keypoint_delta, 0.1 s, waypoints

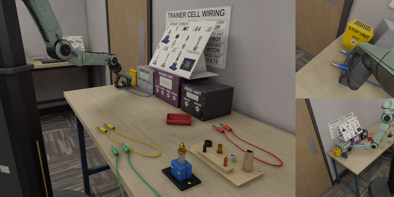R -186 432 1524, -19 96 20, 81 4 58, 5, tips 22 37 129, 24 70 131, 8 53 90, -14 49 80. Base. Camera 430, 0 32 95, 100 1 0

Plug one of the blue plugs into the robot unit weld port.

R503487497504499503496499497t501512494i502488493m500499496r500500496 B499500501
